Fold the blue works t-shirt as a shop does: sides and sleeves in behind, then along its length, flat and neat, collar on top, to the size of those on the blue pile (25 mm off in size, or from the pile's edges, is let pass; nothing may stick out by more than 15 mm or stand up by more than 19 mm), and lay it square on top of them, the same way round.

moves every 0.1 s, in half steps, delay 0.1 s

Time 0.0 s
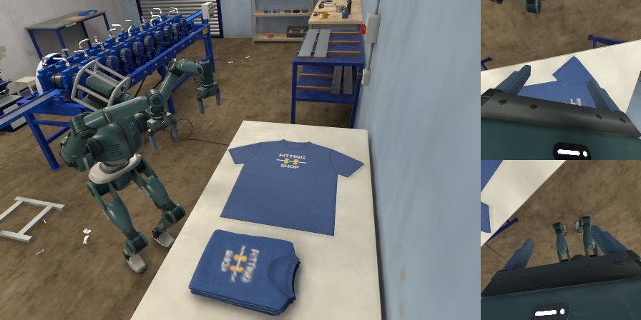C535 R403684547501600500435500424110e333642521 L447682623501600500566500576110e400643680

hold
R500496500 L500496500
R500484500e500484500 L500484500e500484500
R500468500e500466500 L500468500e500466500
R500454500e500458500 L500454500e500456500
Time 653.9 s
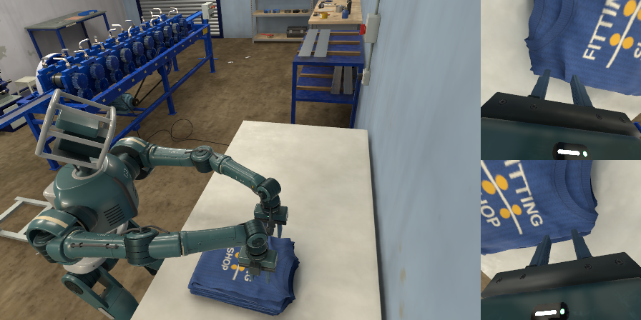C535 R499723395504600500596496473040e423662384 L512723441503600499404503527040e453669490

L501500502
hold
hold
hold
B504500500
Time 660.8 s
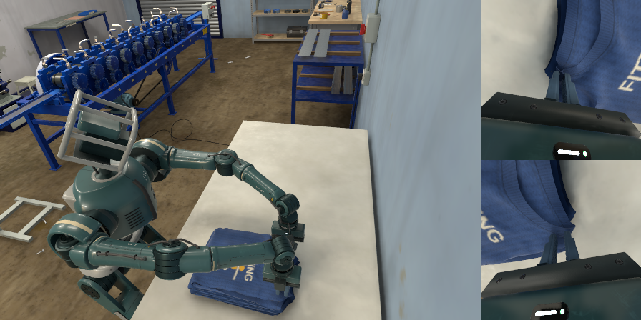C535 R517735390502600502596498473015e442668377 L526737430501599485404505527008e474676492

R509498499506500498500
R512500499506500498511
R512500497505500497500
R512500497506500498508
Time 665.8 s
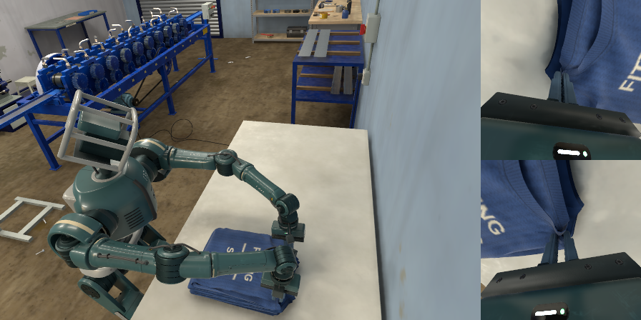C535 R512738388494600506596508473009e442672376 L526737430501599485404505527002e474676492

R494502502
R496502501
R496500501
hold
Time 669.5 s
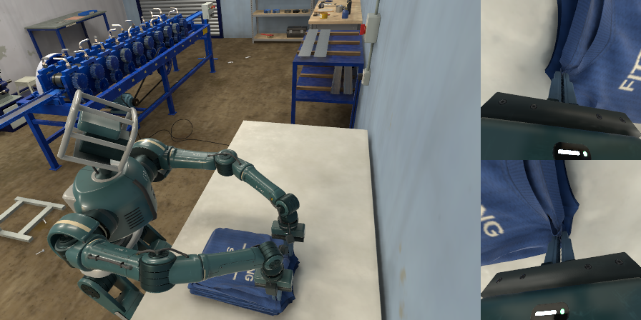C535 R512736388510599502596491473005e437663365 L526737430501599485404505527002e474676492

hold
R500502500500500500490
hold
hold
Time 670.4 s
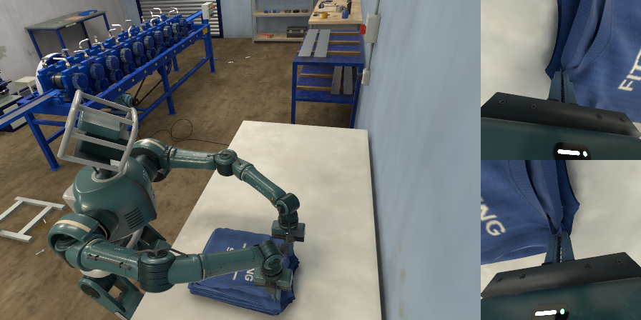C535 R512735388510600502596491473004e437662365 L526736429501599485404505527002e474676492

R504490495 L505488497499500496500
R504492495499500498500 L505490494498500497500
R507494493501500497500 L507492495498500497500
R507494493 L507494495499500496500
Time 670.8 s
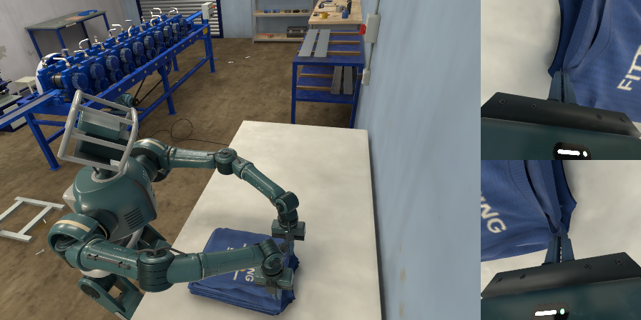C535 R513733387511599501596490473004e437661365 L527734429504599484404508527002e474674492

R507496493498500497500 L507496493499500496500
R509498492498500497500 L509496492499500496500
R510498490 L510498493
R509500492501500497500 L510498493498500497500
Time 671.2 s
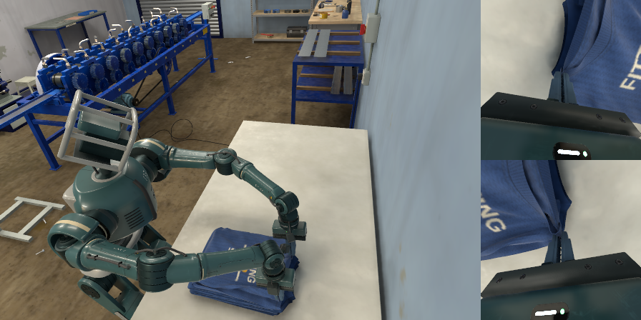C535 R514732385513599501596488473004e437661364 L529733427507598484404511527002e474674491

R507500493 L510500493498500497500
R507498493499500498500 L508500494
hold
L502500499
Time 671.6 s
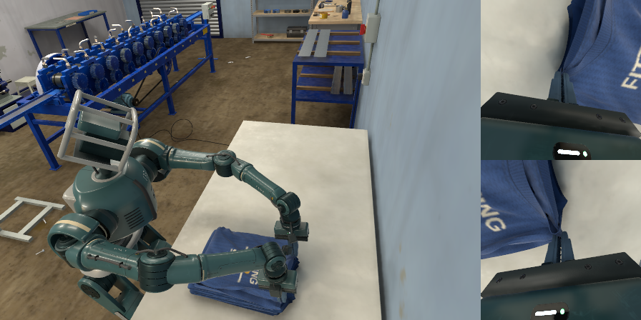C535 R516732384514599501595487473004e437662365 L530733426508598483405513527002e473674489

hold
hold
R503500498499500498500 L504500499501500497500
R505502497 L507500500499500496500
R508502497 L509500499499500496500
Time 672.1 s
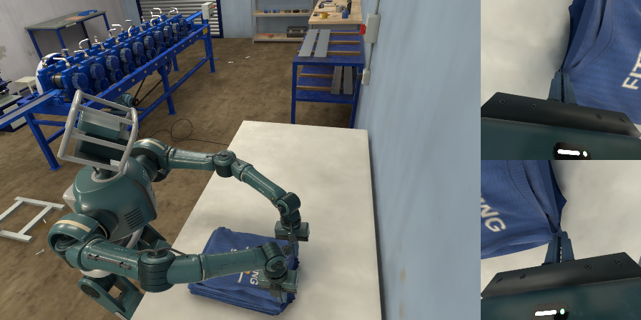C535 R516732383515599500595486474004e437662365 L531733426510598483405514527002e473674488

R509502496499500498500 L511500498499500496500
R509502496 L509502496499500496500
R507504495501500497500 L509502496498500497500
R507504495 L512502497498500497500
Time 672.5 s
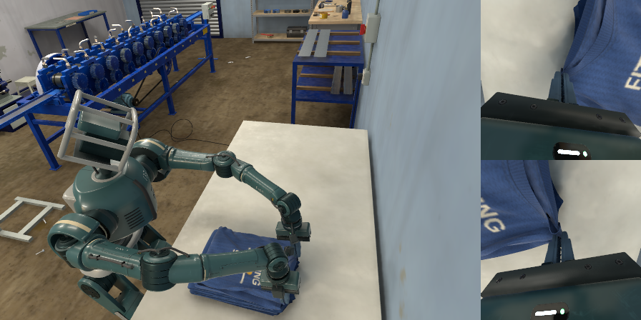C535 R518733383515599500595485474004e438663366 L533733425513598482405517527002e473674488

R507506495499500498500 L512502497499500496500
R506508498499500498500 L509506496
R503508498 L509510499
R503508498499502498500 L509510499499500498500
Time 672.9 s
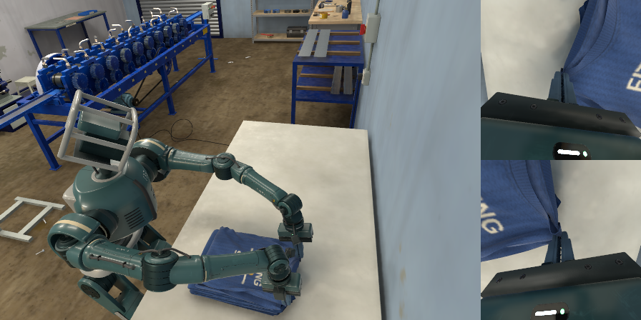C535 R519734382517599500595484474004e438664367 L536734424515597481406519527002e472675486

R503508498 L507508500
R502504499499500498500
L502502499
hold
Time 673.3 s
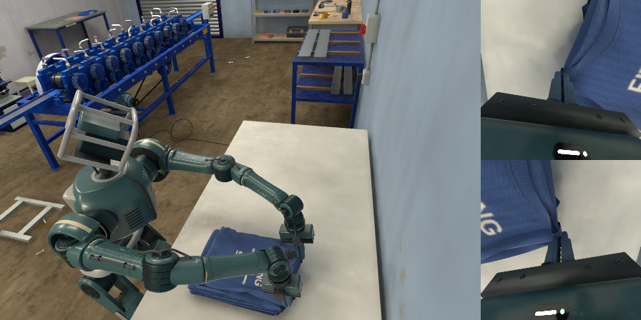C535 R520735382518598499595483473004e438665367 L537735424515597481406520527002e472677484

hold
hold
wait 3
R502500499501500497510 L503500501499500498510
R504500499501500497518 L504498499499500496519
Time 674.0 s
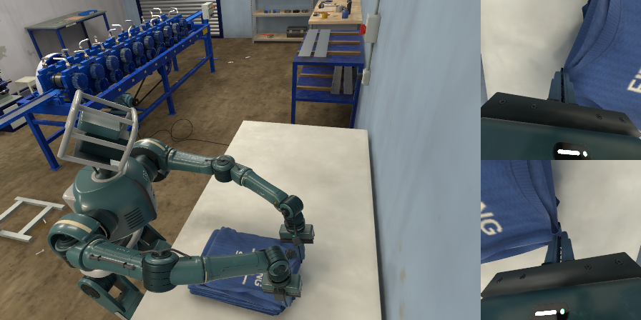C535 R520735382518598499595483473005e438665366 L537735424516597481406520527002e472677484

R506498498498500497500 L506498498499500496500
R507498500498500497512 L506498498498500494517
R506498498499500496500 L506498498498500494500
R508500497499500496508 L508498497498500494508
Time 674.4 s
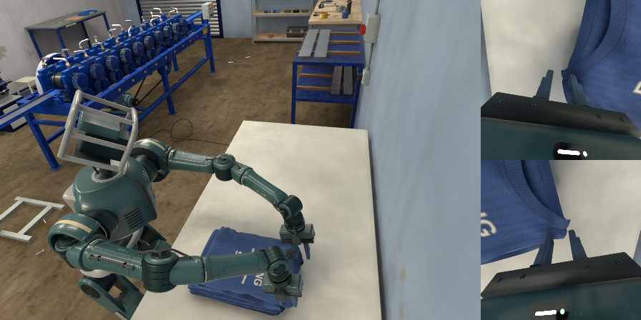C535 R521735381520598498594480474031e438665366 L538735424520596480407525526030e472676485

R509498496499500496500 L509498496498500494500
R511498498498500494500 L511498498498500494500
R511500498498500494500 L511498498498500494500
R512500497498500494500 L512498497498500494500
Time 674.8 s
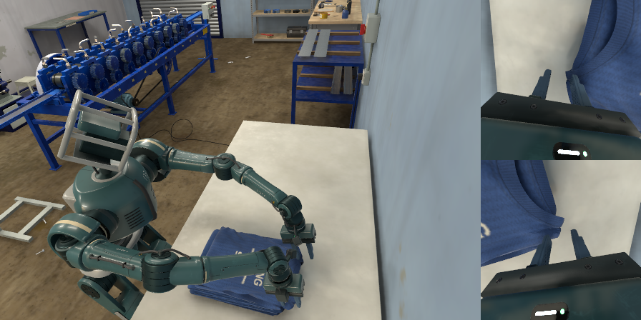C535 R523735381524597498593476474038e438665366 L540735423524595479408529526038e473676486

R518500495497500492500 L515498494497500492500
R520500494497500492503 L518500495497500492503
R520500494497500492500 L518500495497500492500
R518500495497500492500 L515498494497500492500
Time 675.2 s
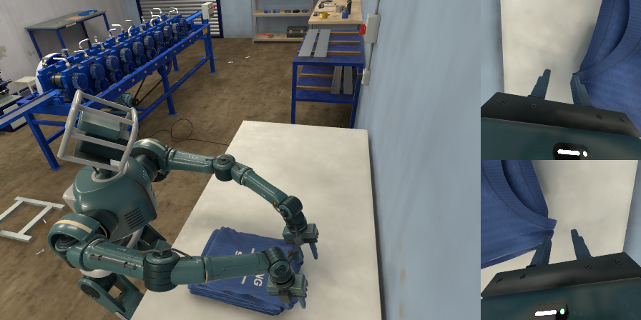C535 R527735380530595496592470474041e439665367 L544734423529593477410534525041e472677485

R511494498 L509492496499500496500
R503482498e498484504 L503482501
R500464500 L498466501502498499500
R498452504497500499500 L496456505503498498500
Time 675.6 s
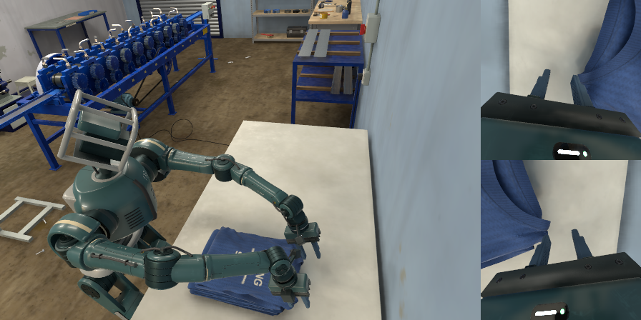C535 R529732379532595495591468475041e439665368 L545731422531592477411537525041e472676484

R498452504 L495456506504498499500
R498458504498502501500 L495460506504498499500
R495466506 L493466507504498499500
R491470508 L488472511
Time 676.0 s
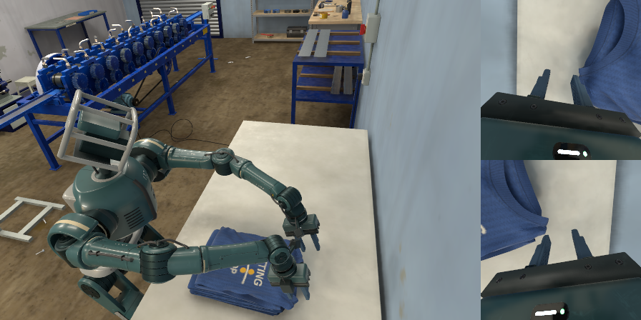C535 R528722380532595493591467474041e438659369 L544722423533592480411537525041e472670486

R487474509499500503500 L482474512504500502500
R485474513501500504500 L477478513506500505500
R478476517502500506500 L474478515506498505500
R474478518500500507500 L471480517505498507500
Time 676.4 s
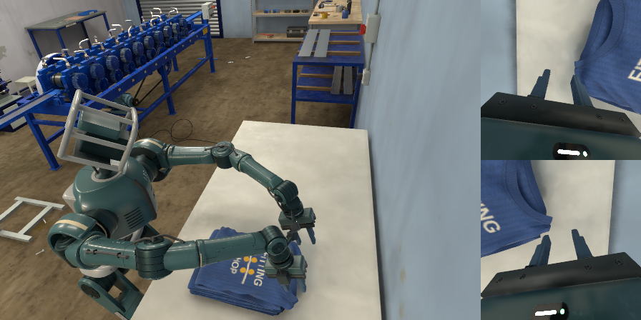C535 R525716383530595493592470474041e437654368 L540717426531594484410534526041e473666490

R472482519500500507500 L469480519506498508500
R470482520502500506500 L466482518506498508500
R467484520503500508500 L465484519506500508500
R469486521503500508500 L464486522506500508500
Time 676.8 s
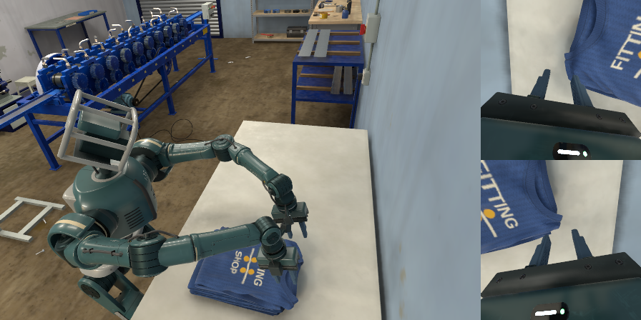C535 R519712387525597494593474474041e434650367 L533712430526596488408529526041e473661496

R470490523502500506500 L464490522506500508500
R469492521500500507500 L463492520507500510500
R469494519501500509500 L465494519507498510500
R471494517503500508500 L467494520506498508500
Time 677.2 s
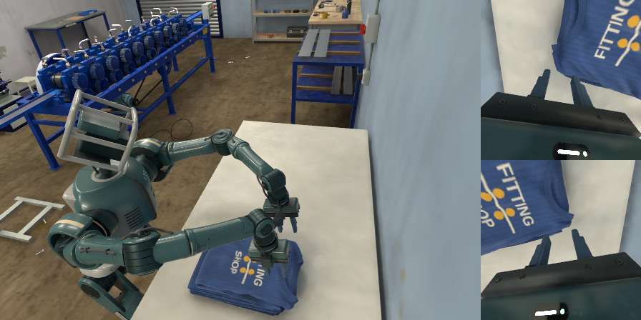C535 R512710392520598495594480474041e432646366 L524710435520598493406521527041e473658501

R472496516502500506500 L469496519503500508500
R477498516502500506500 L474496515503500508500
R485498510 L484498508
hold
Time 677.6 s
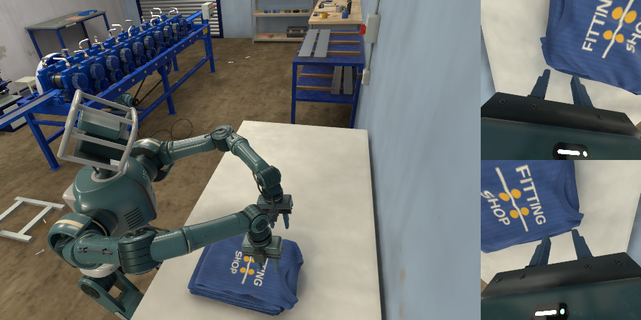C535 R506709395515599496595484473041e431644365 L518709438515599495405516527041e473657506

R500500500
hold
hold
hold
B495500500
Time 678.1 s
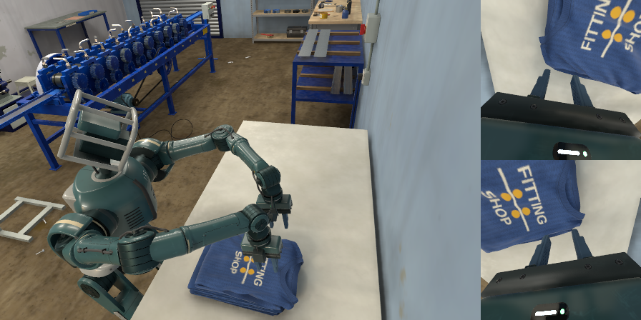C535 R506709395515599496595484473041e431643365 L518709438515599495405515527041e473656506

B483500500
B467500500
B456500500
B453500500
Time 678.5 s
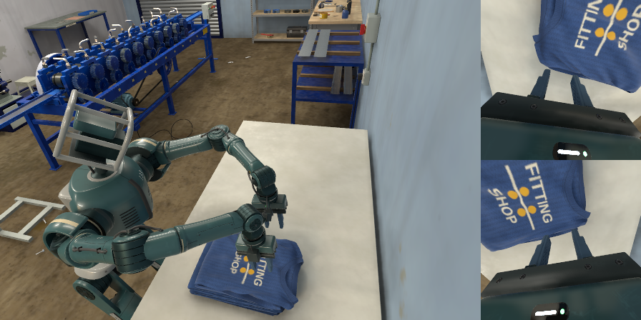C535 R500709397515599497595485473041e424644366 L512710440514599496405515527041e466657508

B459500499
B472500499
hold
hold
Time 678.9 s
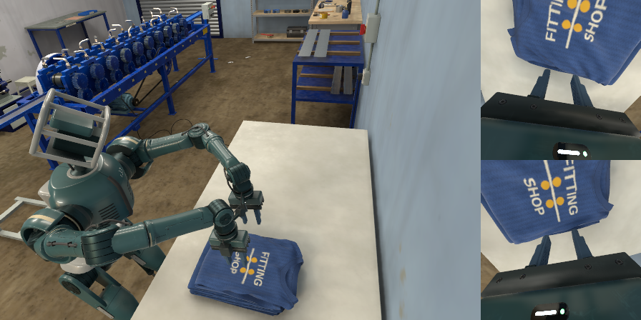C535 R481708402515599496595484473041e406643371 L494709445515599495405516527041e449657512

R503504501 L503504501 B500500500
R485502506 L485502506
R465498512 L465498512
R457504515 L457504515
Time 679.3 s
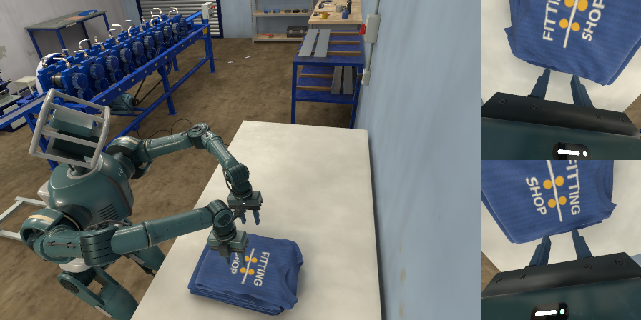C535 R480709402515599496595485473041e405643371 L492709445515599495405515527041e449656514

R454510517500500500500 L454510517500500500500
R449512520499500498500 L447512519499500498500
R447514519 L445514518
R449518518499500498500 L446520517500500500500
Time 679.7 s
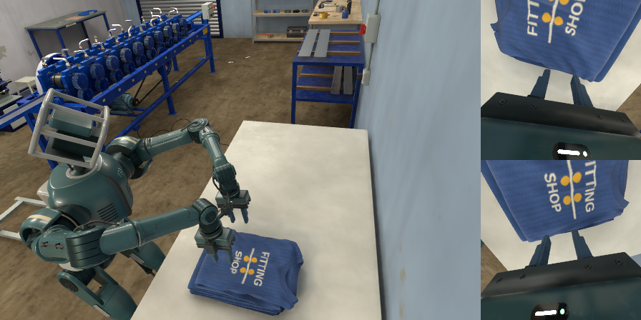C535 R470711406516599496595483473041e401639366 L482711449516599495405517527041e448655522

R451522517 L450524515
R452528515 L451528514499500498500
R459534514501500497500 L456532513
R463538510 L461538510
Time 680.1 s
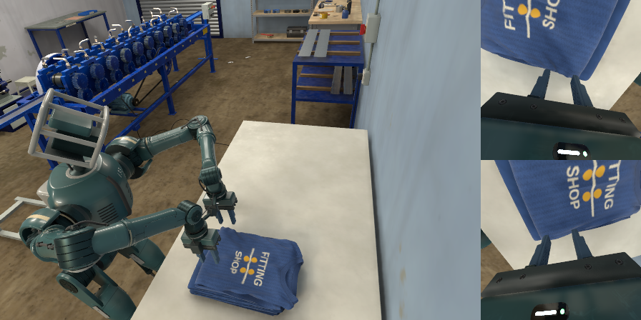C535 R459716410517598496595482473041e397637364 L470716453517598495405518527041e447656529

R468538510499500498503 L465540509500500500503
R474536508 L471536507499500498500
R480532506 L480530506e499502503
R489520502 L488518503e500500500
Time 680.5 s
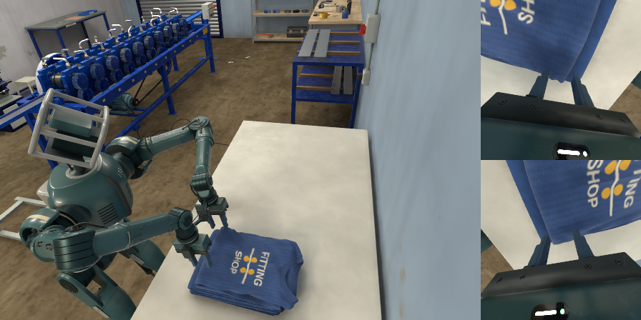C535 R452724412519598495594480473044e397637363 L463724455518598494406519526044e447659532

L496506501
hold
hold
hold
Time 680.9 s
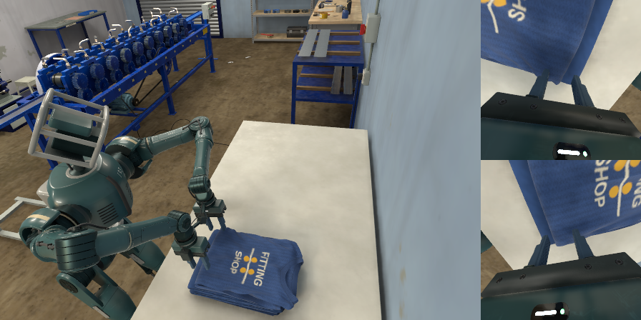C535 R450726412519598495594481473044e397637363 L461727455519598494406519526044e447659532

hold
R498508501499500498500 L502508499502500499500
R498520501 L502518499502500496500
R499528498 L502526499
R501530497499500498500 L502528499
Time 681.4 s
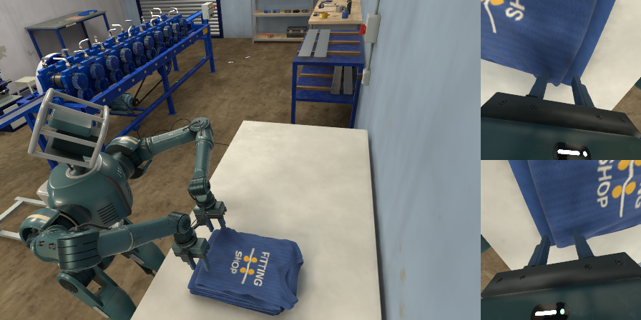C535 R450729412520598495594480473044e398638364 L462729455520598495406521527044e448660531

R499532498 L503530498
R500530500e510508508 L502530499
R499528498 L502526499
R499522498 L502520499
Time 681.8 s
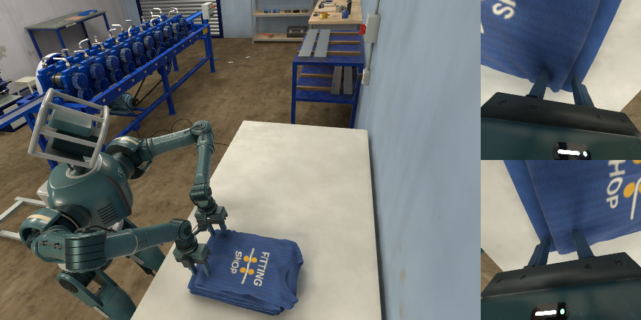C535 R450736412520598494594479474044e400640365 L462736455520598495406521526044e449663530

R498512501 L502512499
R500504500 L500504500
hold
hold
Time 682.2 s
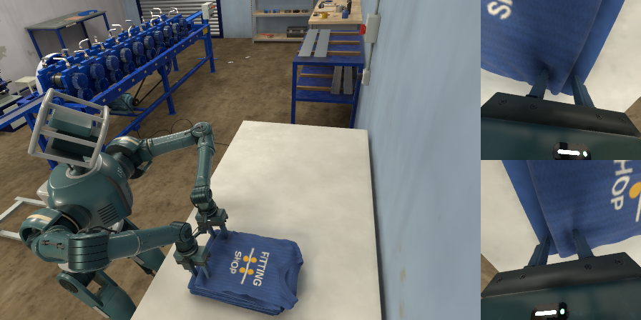C535 R450738412520598494594479474044e401642365 L462738454520598495406521526044e449665529

hold
hold
R502500499500500500494 L503502501500500500494
R504500499500500500489 L504502499500500500489
R506500498 L506502498
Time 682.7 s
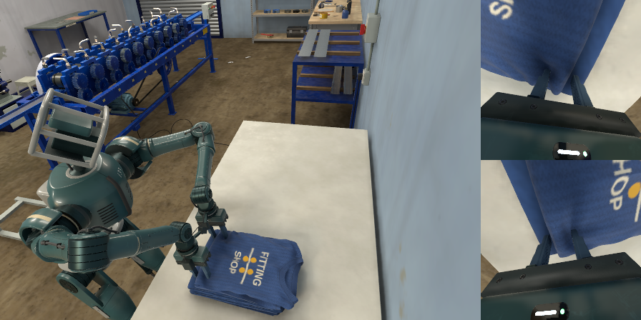C535 R450738412520598494594479474035e401642365 L463738454521598495406521526036e449665530

R506500498500500500492 L504500499500500500492
R506500498 L504500499
R504500499500500500496 L506500498500500500496
R504500499 L506500498
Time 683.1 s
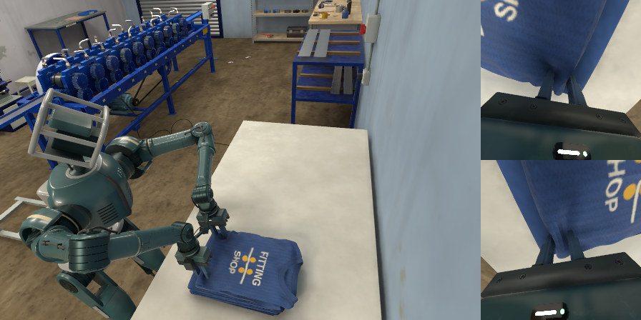C535 R451738411520598494594479473022e402642365 L464737454521598494406522526023e449665529

R506500498500500500494 L506500498500500500493
R506500498 L506500498
R506500498500500500494 L506502498500500500494
R506500498 L506502498
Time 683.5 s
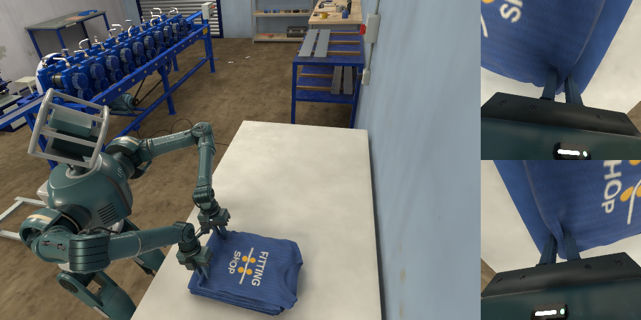C535 R452738411521598494594479474014e402642365 L465737454521598494406521526014e449665529

R506500498500500500493 L508502497500500500493
R506500498500500500493 L508502497500500500493
R506500498 L506504498500500500495
L504504499500500500495
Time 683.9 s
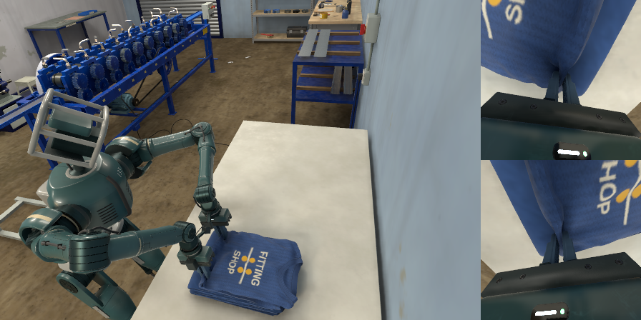C535 R453737411520598494594479474009e402643365 L466736453521598494406521526009e449665529

hold
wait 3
R502500499501500502500 L500502500501500502500
R498498501 L498500501502500503500
R496496501502500503500 L495500503503500505500
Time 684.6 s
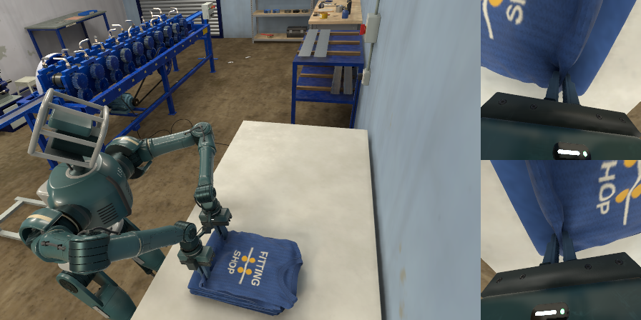C535 R453737411520598495594480474008e402643365 L466736453520598494406521527009e449665529

R494496502502500506500 L493498505502500506500
R492496503502500506500 L492496503502500506500
R491498504502500506500 L491498504502500506500
R488500503502500506500 L489498505502500506500
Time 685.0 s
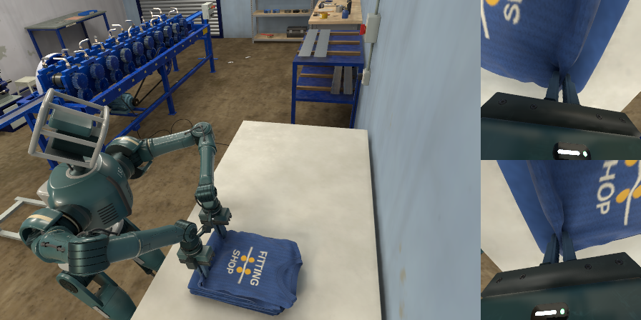C535 R452736411516599496595484473008e401643364 L465735454516599496405516527008e449664529

R488500503502500506500 L489500505502500506500
R489500505502500506500 L489502505502500506500
R488500503502500506500 L487502506503500508500
R488500503501500509500 L487500506503500508500
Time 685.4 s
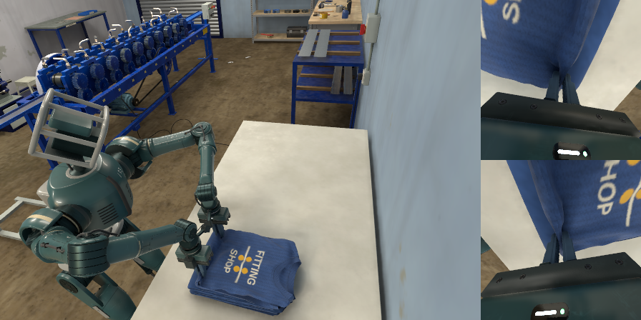C535 R450736412512599497596488473008e401643364 L462735455511599497404512527008e449664529

R488502503501500509500 L489500505502500506500
R491502504502500506500 L489502505502500506500
R489502502502500506500 L489502505502500506500
R491502501 L491502504502500506500
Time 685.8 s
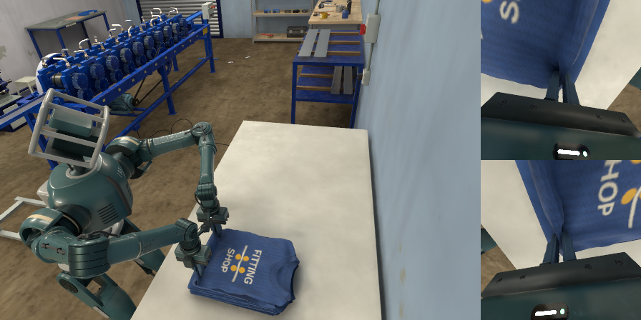C535 R447736413506600498596494473008e402644364 L460735456507600498404507527008e449665530

R494502502502500503500 L492502503
L497502502502500503500
R497500499 L498502501501500502500
R498500501
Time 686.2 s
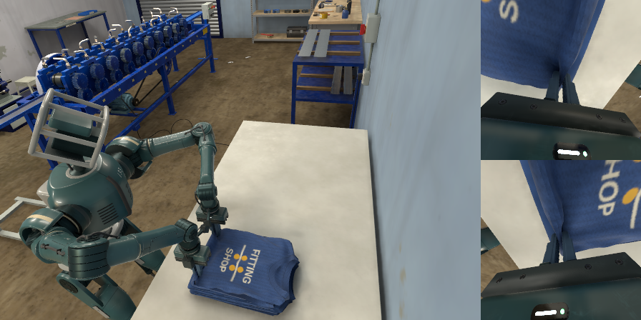C535 R446736413504600500596496473008e401645363 L459736457504600499404504527008e449665530

hold
hold
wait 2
R497500499498500501507 L498500501501500502510
R497500499499500503515 L497500502501500502515
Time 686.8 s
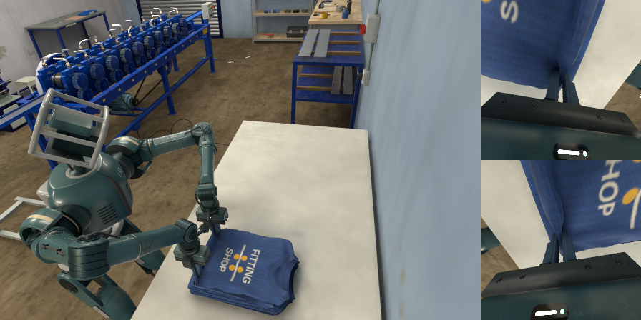C535 R446736413504600499596496473010e401645363 L459736457504600499404504527010e449665530

R497500502 L496500501
R497500502501500502508 L496500501501500502508
R494498502 L496500501
R493498500501500502507 L494500502499500503507
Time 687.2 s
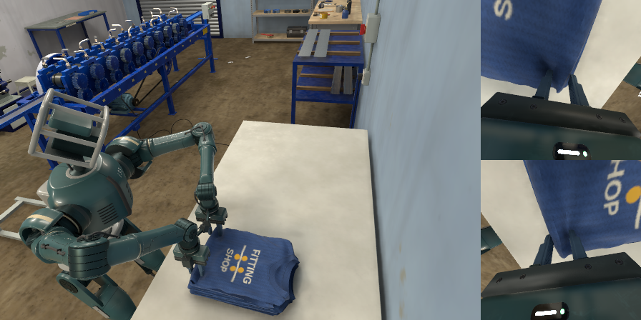C535 R445736414503600500596497473031e402645363 L458736457503600500404503527031e449665530

R494500502 L492500503
R492500503499500503500 L489498502501500502500
R488500503 L489498502501500502500
R488500503501500502500 L488500503499500503500e498492501
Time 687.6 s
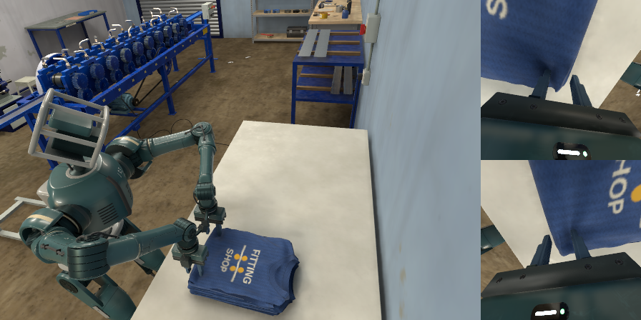C535 R443736414501600500596499473038e401644363 L456735458501600500404501527038e449665530

R483500504502500503500 L485500506501500504500
R480500506501500504503 L480500506502500503500
R480500506501500504500 L477500506502500503500
R480500506502500503500 L480500506501500504500
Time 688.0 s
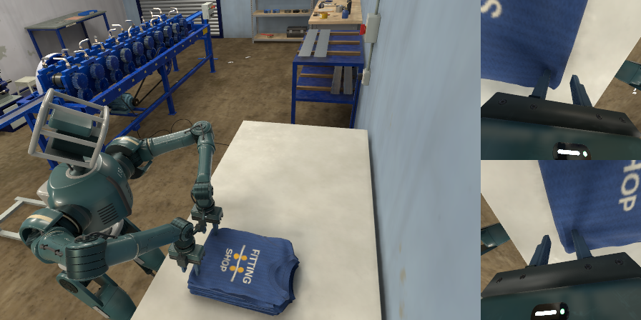C535 R439736415499600500596501473041e401644362 L452735459499600501404499527038e448664531

R488494503 L488494503
R496486501 L496488501
R500472500 L500474500501500502503
R500458500 L502460499
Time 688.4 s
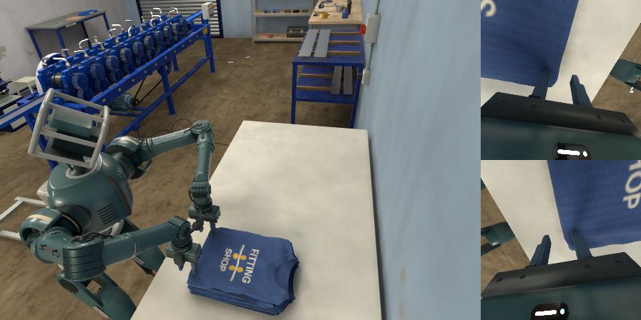C535 R437734416498600501596502473041e400643361 L450733459497600501404497527038e448663532

R502452499 L503454498
R504454499 L504456499
R511458498 L511460498499500498500
R515462497500500500497 L515462494
